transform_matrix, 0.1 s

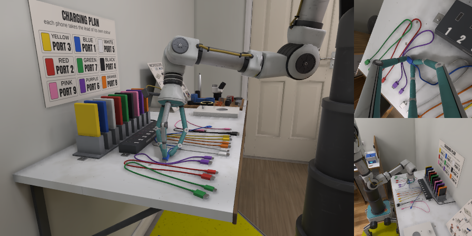R 439 -36 17, -2 38 -92, 6 -92 -38, 15, tips 0 -27 202, 6 3 199, -7 3 200. Base. Camera 214 562 286, 30 -92 -25, -95 -30 -2
matrix: 0.998 0.065 -0.025 0.439 0.069 -0.922 0.381 -0.036 0.002 -0.381 -0.924 0.017; gripper: 0.015; thumb: 0.000 -0.027 0.202; index: 0.006 0.003 0.199; middle: -0.007 0.003 0.200
base: 0.000 0.000 0.000

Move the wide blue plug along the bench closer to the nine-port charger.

matrix: 0.998 0.058 -0.038 0.438 0.070 -0.852 0.520 -0.038 -0.002 -0.521 -0.854 0.018; gripper: 0.011; index: -0.004 0.000 0.195; middle: 0.004 0.004 0.196
